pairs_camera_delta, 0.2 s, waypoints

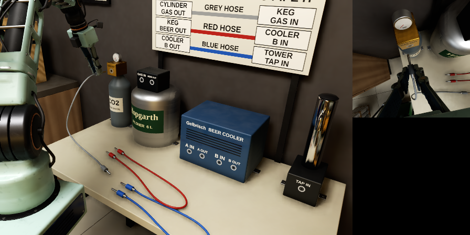R -336 -202 1178, 16 75 65, 83 25 -50, 15. Base. Camera 1358, 3 -91 -41

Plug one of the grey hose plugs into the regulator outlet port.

position x=+9 y=-1 z=+2 grip=-15 | base forward=+0 left=+0 turn_left=+0.0
